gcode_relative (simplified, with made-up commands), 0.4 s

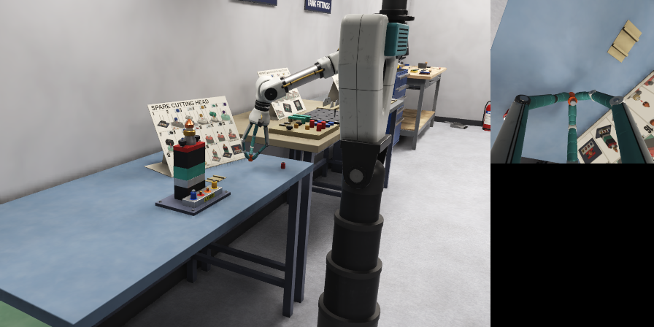R 566 -468 66, 20 0 -98, 98 0 20, 11, tips 0 -12 198, 10 6 199, -11 7 199. Base. Camera -234 1026 548, 46 -84 -29, -87 -49 3

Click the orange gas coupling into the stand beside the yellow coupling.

G91 G1 X-19.5 Y86.4 Z18.1 A0.3 B0.5 C-0.1 S14.2
